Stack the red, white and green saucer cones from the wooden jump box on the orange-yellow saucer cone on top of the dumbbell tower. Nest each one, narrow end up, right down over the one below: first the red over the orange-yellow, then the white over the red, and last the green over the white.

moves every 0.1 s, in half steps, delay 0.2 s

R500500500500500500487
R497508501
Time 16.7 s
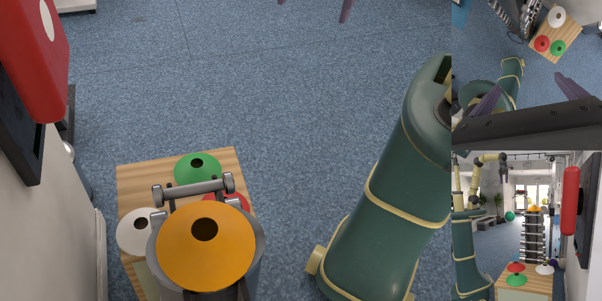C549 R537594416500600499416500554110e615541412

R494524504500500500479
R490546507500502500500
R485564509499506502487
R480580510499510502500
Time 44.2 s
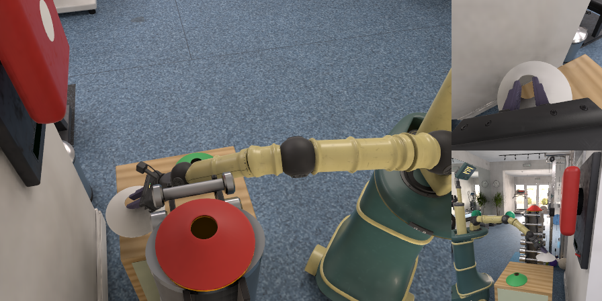C549 R424753415423564505507501600024e541686405

hold
hold
R501498503
hold
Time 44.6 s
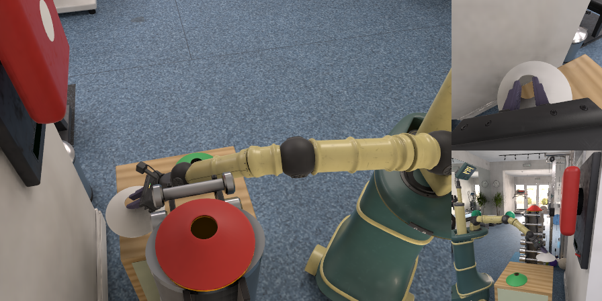C549 R424753416423564505507501600024e541686405

R500500496
hold
hold
hold
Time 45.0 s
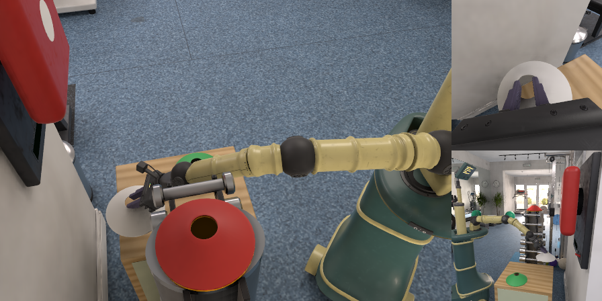C549 R424753416423564505507501600024e541686405

hold
hold
hold
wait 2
R501498503
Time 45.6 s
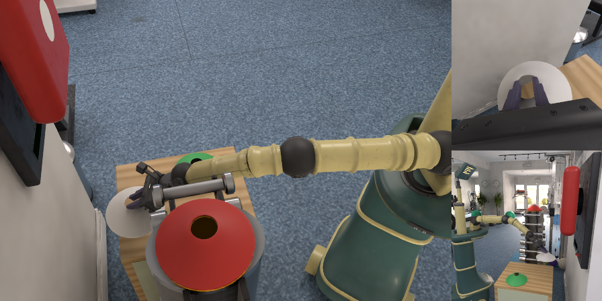C549 R424753415423564505507501600024e541686405

hold
R501496503
R502486505
R506470511
R509448515500498500500
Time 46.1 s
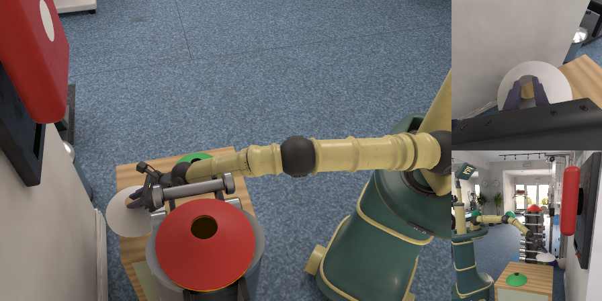C549 R424752416423564505507501600024e541684405

R511428518500494500500
R515414520500490500500
R517406521500490500500
R515402516500488500500
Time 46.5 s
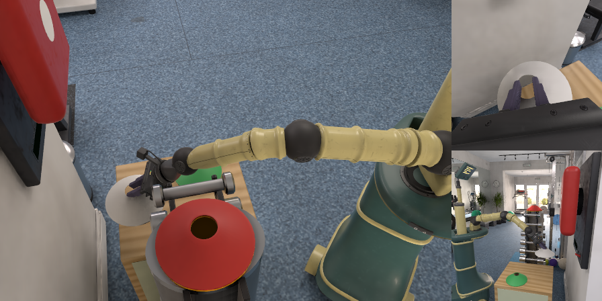C549 R427737420423564502503501600024e543670410

R516402509500486500500
R516402508500486500500
R517400506500484500500
R520402505500484500500
